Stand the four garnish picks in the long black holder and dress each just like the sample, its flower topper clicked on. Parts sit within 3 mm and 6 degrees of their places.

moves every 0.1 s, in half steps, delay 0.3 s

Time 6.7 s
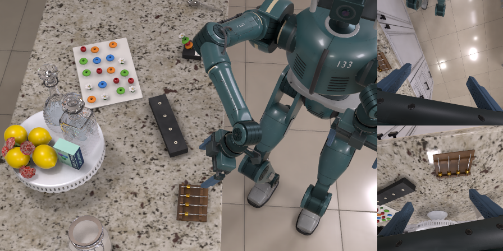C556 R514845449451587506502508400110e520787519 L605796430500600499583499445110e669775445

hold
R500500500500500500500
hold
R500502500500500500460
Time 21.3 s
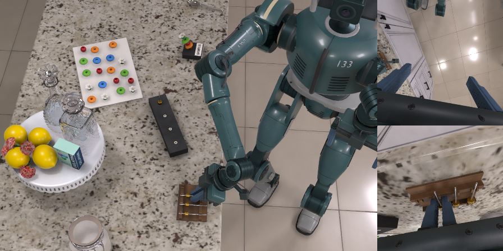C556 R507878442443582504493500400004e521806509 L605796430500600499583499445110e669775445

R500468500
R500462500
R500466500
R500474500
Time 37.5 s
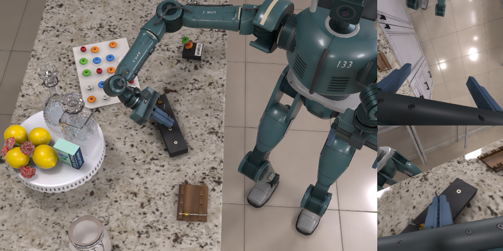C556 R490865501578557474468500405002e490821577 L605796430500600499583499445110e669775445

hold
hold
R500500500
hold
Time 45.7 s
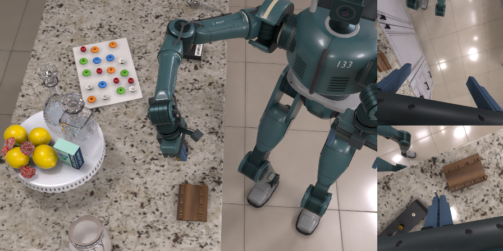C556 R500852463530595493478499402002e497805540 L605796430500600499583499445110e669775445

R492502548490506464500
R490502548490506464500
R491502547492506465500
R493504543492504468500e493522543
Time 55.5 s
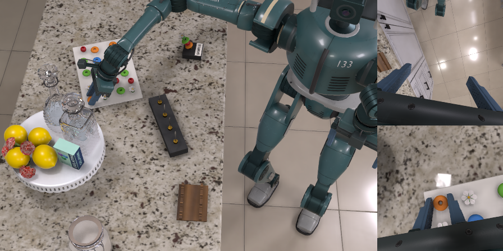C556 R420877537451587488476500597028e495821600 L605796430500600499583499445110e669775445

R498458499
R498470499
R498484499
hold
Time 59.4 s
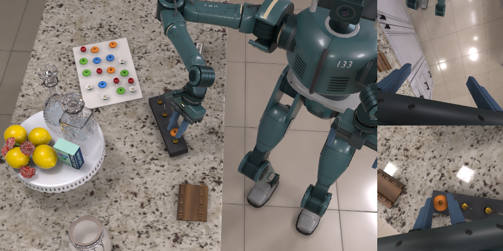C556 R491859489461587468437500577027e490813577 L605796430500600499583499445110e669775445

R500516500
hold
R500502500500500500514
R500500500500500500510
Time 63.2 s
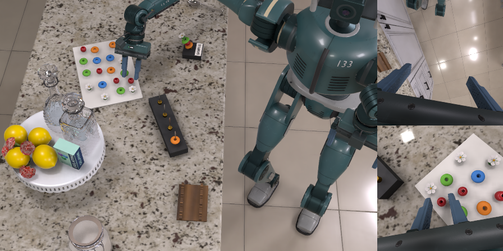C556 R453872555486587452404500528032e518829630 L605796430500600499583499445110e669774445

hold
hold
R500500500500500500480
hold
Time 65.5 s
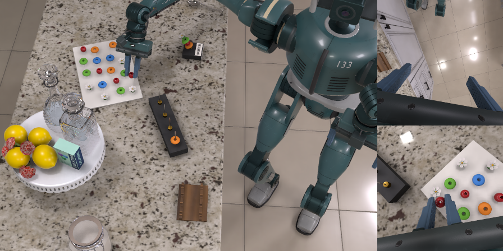C556 R456865551484587453405500531019e517829630 L605796430500600499583499445110e669775445

R552464416498522499500
R549472414500522500500
R549484414500522500500
R550490415498524499500
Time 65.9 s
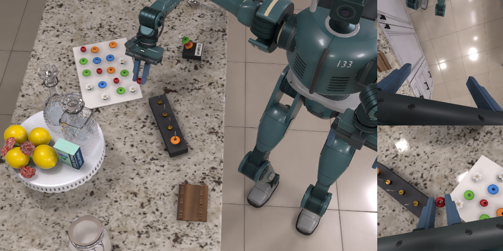C556 R464854535478587455410500544019e511826624 L605796430500600499583499445110e669775445

R552496416498524499500
R553498414500522500500
R555498416500522500500
R554496420500522500500e469464398
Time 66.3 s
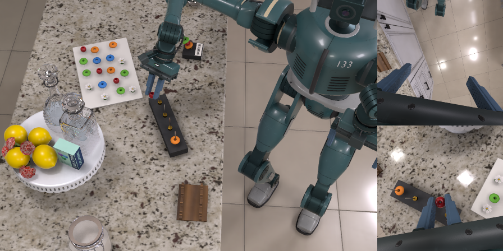C556 R475850517471587460419500559019e501820611 L605796430500600499583499445110e669775445

R546498429500520500500e478466406
R536504442497516500500e488476422
R523514462498510499500
R512516479500504500500
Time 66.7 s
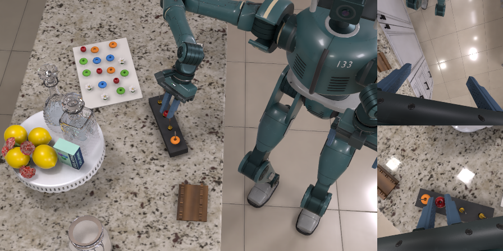C556 R487849499465587465430500571019e492814590 L605796430500600499583499445110e669775445

R503512493500502500500
hold
hold
hold
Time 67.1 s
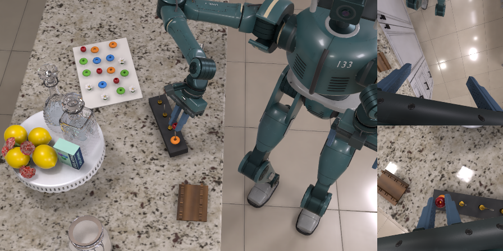C556 R492851490462587468436500577019e490811578 L605796429500600499583499445110e669775445

R498506499
R497514497
R497526500
R499534502
R500546500
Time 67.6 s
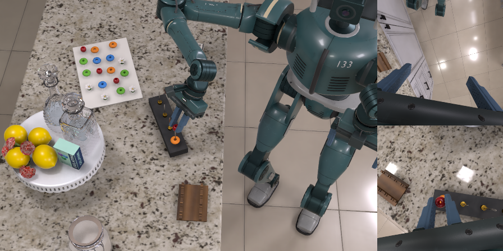C556 R492852489462587468436500577019e490811577 L605796430500600499583499445110e669775445

R501554498
R501542498
R500522500
R500508500
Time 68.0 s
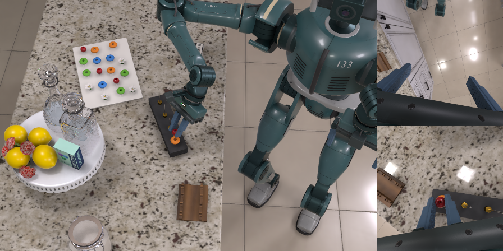C556 R492860489462587468436500577019e490814578 L605796430500600499583499445110e669775445

R500504500500500500514
R500502500500500500510
hold
hold
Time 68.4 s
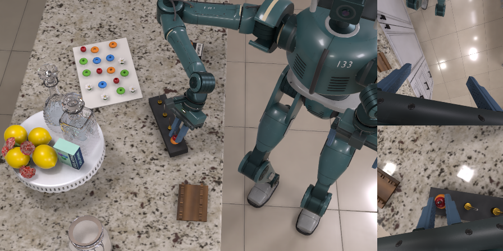C556 R492866489462587468436500577019e490816577 L605796430500600499583499445110e669775445

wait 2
R500474500
R499446504500502500500
R495430516500508500500
R483432530500516500511
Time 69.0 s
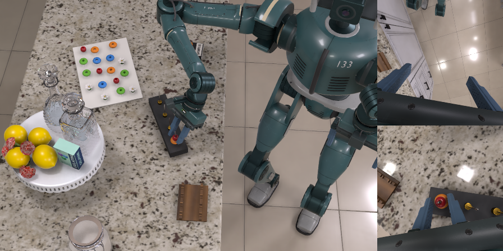C556 R492866489462587468436500577029e490816577 L605796430500600499583499445110e669775445

R467456545500526500500e505486532
R452484557501532498500
R445500559501536498500
R445504559500536500500
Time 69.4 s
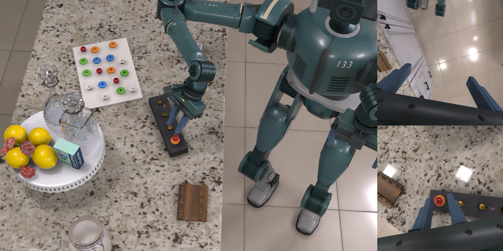C556 R490853493460586470441500581030e490812580 L605796430500600499583499445110e669775445

R447508560502536501500
R447508563502538501500
R447510560500538500500
R446510562500536500500
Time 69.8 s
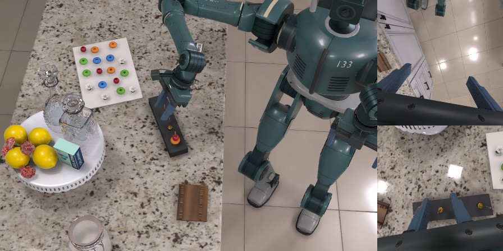C556 R480851505454587481463501593040e492813588 L605796430500600499583499445110e669775445

R446514562502536501500
R446518562502536501500
R447524563500536500500
R449526564500538500500
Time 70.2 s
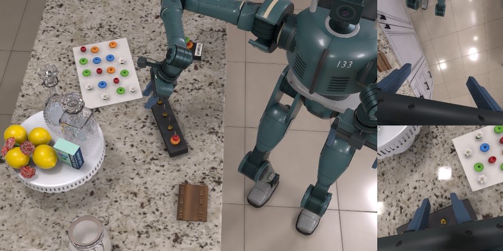C556 R468853519451587495490500599040e493816595 L605796430500600499583499445110e669775445

R448534561500538500500
R449540557500536500500
R453540555502532501500
R461536548502528501500
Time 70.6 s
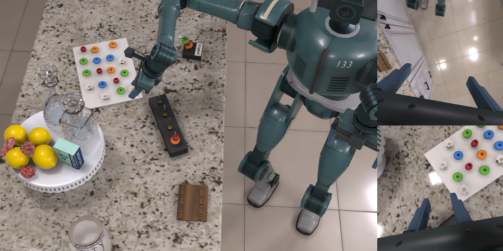C556 R457858532451587509518500598040e495818601 L605796430500600499583499445110e669775445

R472526534499520502500
R482518522499512502500
R492508509
hold
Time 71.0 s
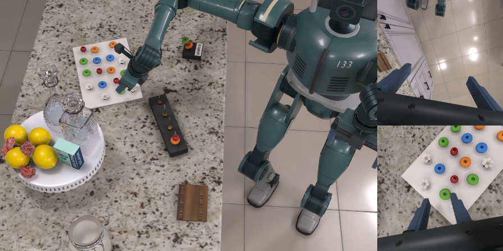C556 R447866544455587521541500591040e496820603 L605796430500600499583499445110e669775445

hold
R500514500
R500528500
R499534502
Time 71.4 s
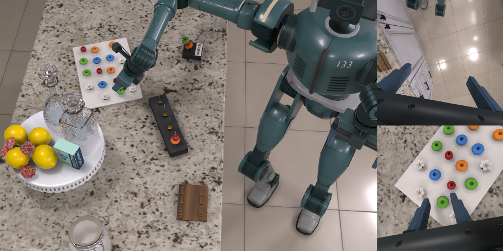C556 R445869547455586523546500589040e497820604 L605796430500600499583499445110e669775445

R497530500
R500524500
R501514498
R500506500
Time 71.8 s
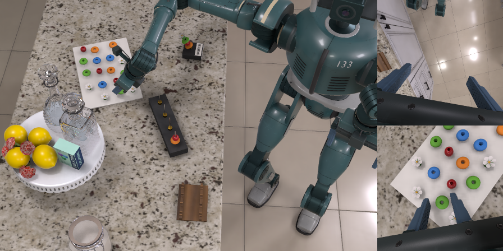C556 R445873547455586523546500589040e497821604 L605796430500600499583499445110e669775445

R500502500
hold
R500500500500500500480
hold
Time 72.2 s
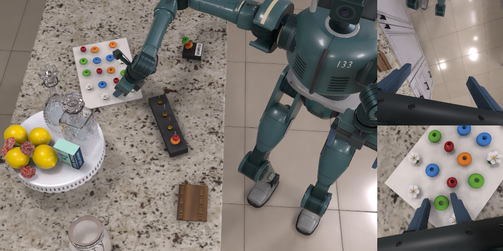C556 R445877547455586523546500589040e497821603 L605796430500600499583499445110e669775445

hold
hold
R501496498
R503478500
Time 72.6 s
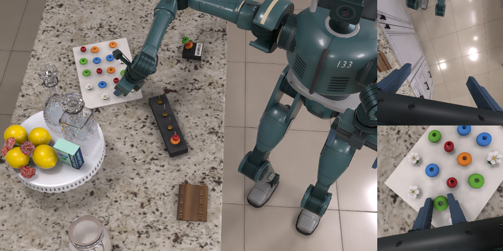C556 R445877547455586523546500589029e497821603 L605796430500600499583499445110e669775445

R503462500
R500460500
R497470500
R499484502
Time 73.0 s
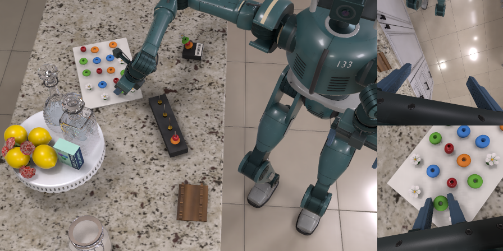C556 R445874547455586523546501589028e497821603 L605796430500600499583499445110e669775445

hold
R500500500
hold
R503498497
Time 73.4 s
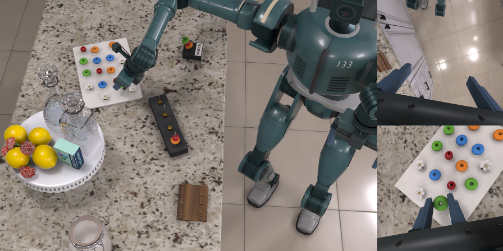C556 R445868547455586523546500589028e497821604 L605796430500600499583499445110e669775445

R513484484500492500500
R523466468500482500500
R539450452501472498500e495486491
R548440441501466498500e496484486
R551446436500464500500e494486482
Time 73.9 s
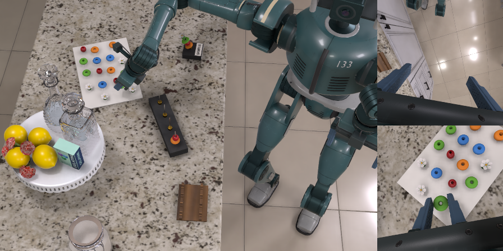C556 R447866545454586521542501591028e497820604 L605796430500600499583499445110e669775445

R553458434500462500500e493488479
R553468434500462500500
R554476436500464500500
R553484437500464500500
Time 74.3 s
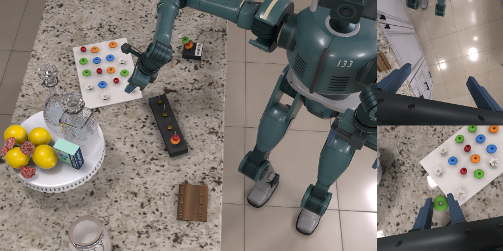C556 R457855532450586509518500598028e495818601 L605796430500600499583499445110e670774445

R553492437498462499500
R553498437500462497500
R554500438501462498500
R556500437500462500500e493486464
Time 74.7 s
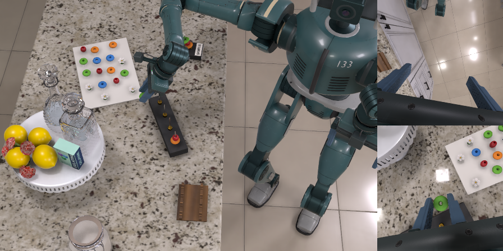C556 R468850518450586495490500599028e493815595 L605796430500600499583499445110e669775445

R553498437498464499500e494484469
R551498436498462499500
R549500439500464500500
R541502448500470500500
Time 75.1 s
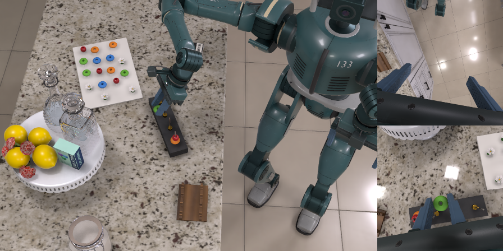C556 R480850504454587482463500593028e492813588 L605796430500600499583499445110e669775445

R534504458500474500500
R523512472498484499500
R511518486498492499500
R504514495
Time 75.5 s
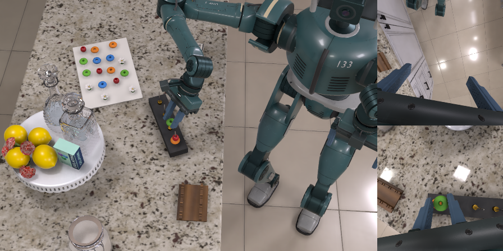C556 R489850492460587471441500581028e490811580 L605796430500600499583499445110e669775445

hold
hold
hold
R500504500
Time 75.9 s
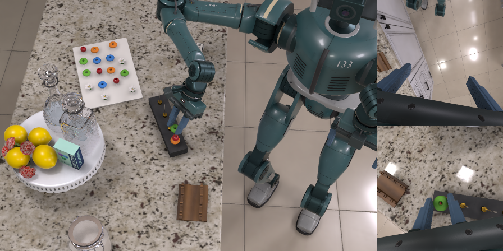C556 R491853489462587468436500577028e490812577 L605796430500600499583499445110e669775445

R500512500
R498520499
R498526499
R500530500
R503532500
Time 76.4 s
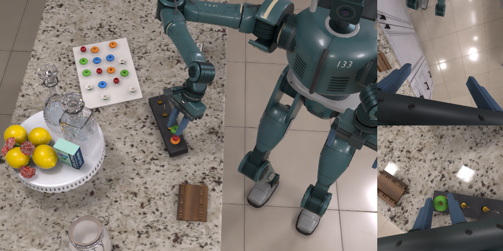C556 R491854489462587468436500577028e490812577 L605796430500600499583499445110e669775445

R502526501
R500516500
R500508500
R502504501500500500514
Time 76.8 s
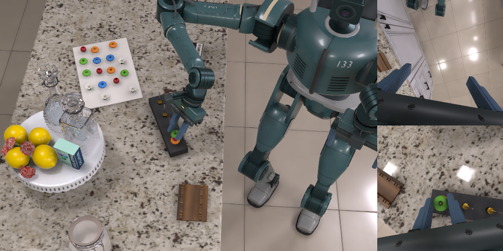C556 R492861489462587468437500577028e490814577 L605796430500600499583499445110e669775445

R502504501500500500509
R500502500
hold
hold
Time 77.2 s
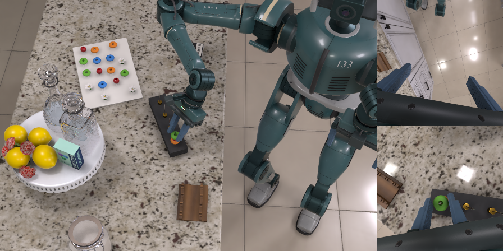C556 R492862489462587468436500577035e490815577 L605796430500600499583499445110e669775445

hold
R502472501
R501446508e502478510
R487442536496506505500
R465456567495514509503
R446476587494520511500
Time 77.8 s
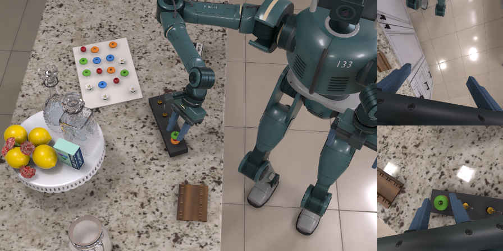C556 R492858489462587468437501577037e490814577 L604796430500600499583499445110e669775445

R439494595493522512495
R440506598493522512500
R444510599493522512500
R444518599494522513500
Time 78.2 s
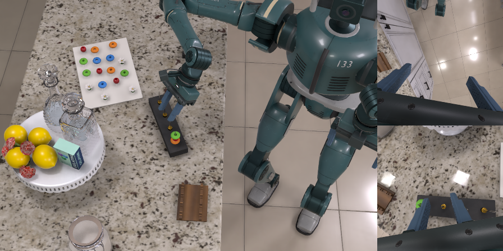C556 R484850504453583469445500584040e492814590 L605796430500600499583499445110e669775445

R445526594494522513500
R444538586494522513500e555528575
R443546580494520513500e552526562
R444548570496518512500
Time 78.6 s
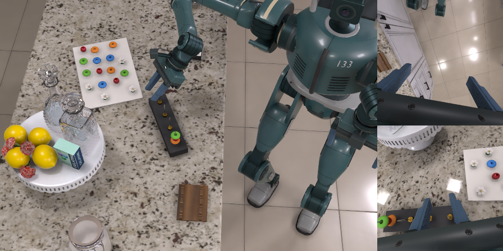C556 R471853526440576474460500591035e501821612 L605796430500600499583499445110e669775445

R448546558498514509500
R460536540499510507500
R476524524499506504500
R488512511500504503500
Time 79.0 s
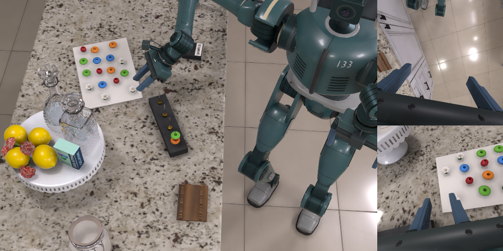C556 R460863542430569480473501596035e512826625 L605796430500600499583499445110e669775445

hold
R500500497500500500500
hold
R500500500
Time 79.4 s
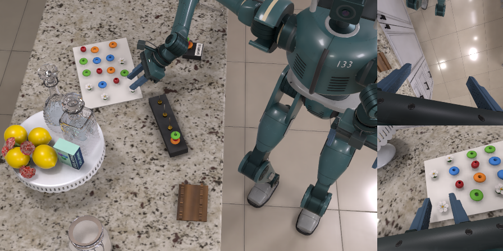C556 R455867547428567483477500597035e515826628 L605796430500600499583499445110e669775445

hold
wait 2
R500516500
R500532500
R499538502
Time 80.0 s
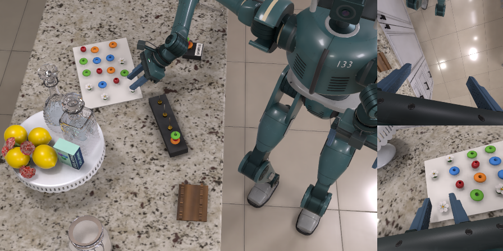C556 R455867547428567483477500597035e515826628 L605796430500600499583499445110e669775445

R499534502
R500526500
R500516500
R498506499
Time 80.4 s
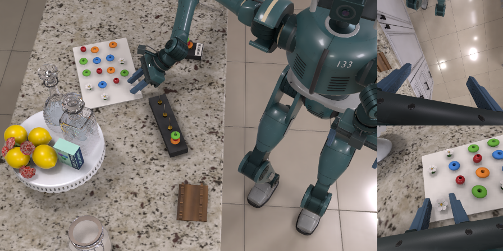C556 R455874547428567483477500597035e514825627 L605796430500600499583499445110e669775445

hold
hold
R500502500500500500478
hold
hold
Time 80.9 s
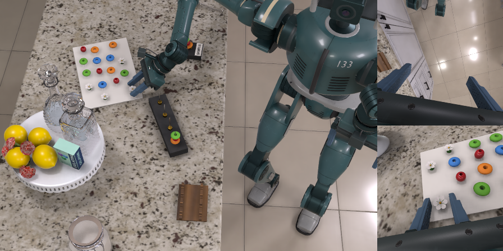C556 R455876547428567483477500597035e513825626 L605796430500600499583499445110e669775445

hold
R500500500
R500482500
R500462500
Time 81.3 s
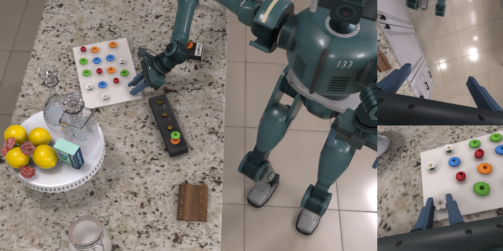C556 R455876547427567483477500597024e513825626 L605796430500600499583499445110e669775445

R500456500e508510506
R497468500
R497484500
hold
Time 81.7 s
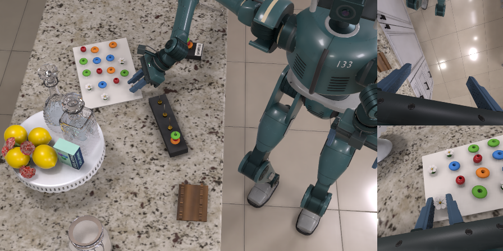C556 R455871547428567483477500597024e514825627 L605796430500600499583499445110e669775445

hold
hold
R510484485500496500500
R523466468500492500500
R533448447500488500500
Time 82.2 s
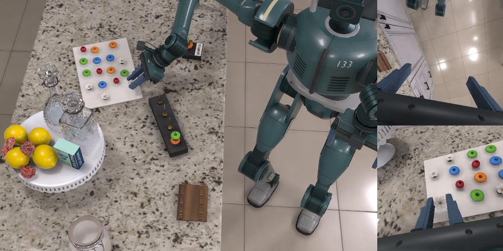C556 R454868547428567483477500597024e515826628 L605796430500600499583499445110e669775445

R539440432500486500500
R547442422500484500500
R552450419500482500500
R558464415500480500500
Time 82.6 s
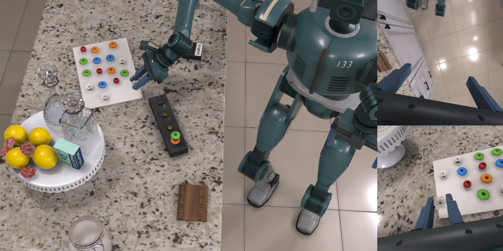C556 R459862540429567479472500596024e512825625 L605796430500600499583499445110e669775445

R561476411500480500500
R563488409500480500500
R560496409500478500500
R560498409500478500500e467476420
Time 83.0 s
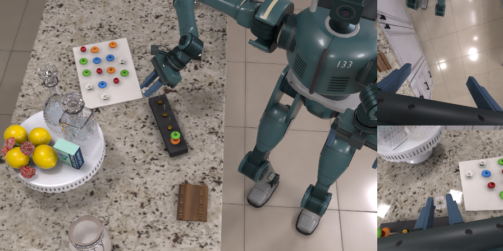C556 R470851523432567470459500591024e502822613 L605796430500600499583499445110e669775445

R556496414500480500500e474470418
R550498425498482499500e482480427
R542506438498484499500e488492442
R526514462500490500500e493498461
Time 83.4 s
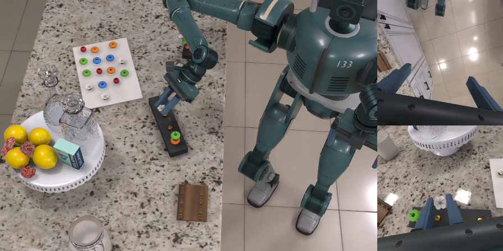C556 R483849503437567460446500584024e494817596 L605796430500600499583499445110e669775445

R512518482500494500500e498502480
R503514493e499502494
hold
R500500500
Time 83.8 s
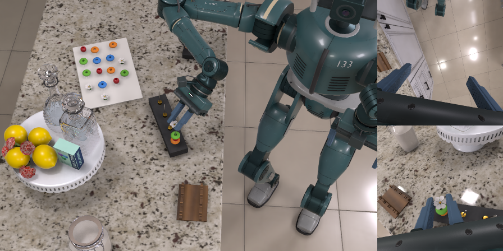C556 R491850490442567453437500578024e491814582 L605796430500600499583499445110e669775445

hold
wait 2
R500506500
R500512500
R500514500
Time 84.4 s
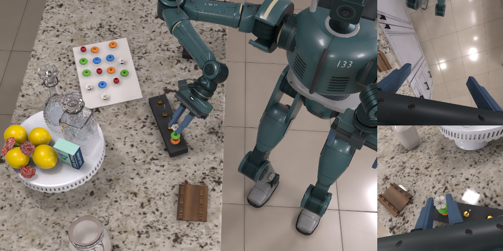C556 R492852489443567452436500577024e490814582 L605796430500600499583499445110e669775445

R500514500
R502514501
R502514501
R500514500
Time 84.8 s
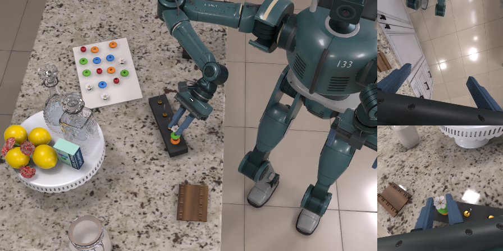C556 R492854489443567452436500577024e490815582 L605796430500600499583499445110e669775445

R499512502
hold
hold
R500510500
